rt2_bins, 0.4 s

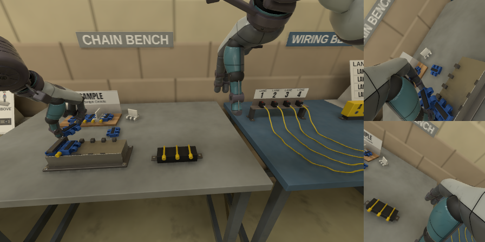R 639 -124 1113, 0 0 -100, 100 0 0, 119, tips 21 -14 152, 30 130 154, 6 130 155. L 726 353 980, 9 26 -96, -96 29 -1, 34, tips 22 -20 153, 22 -93 154, 9 -56 79. Base. Camera 270 -2 1250, 87 -2 -49, -3 -100 0

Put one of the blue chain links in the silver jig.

0 128 128 128 128 128 128 0 128 128 128 128 128 128 128 128 128 120 108 115 127 128 189 215 128 128 128 128 128 128 128 128 128 128 128 128
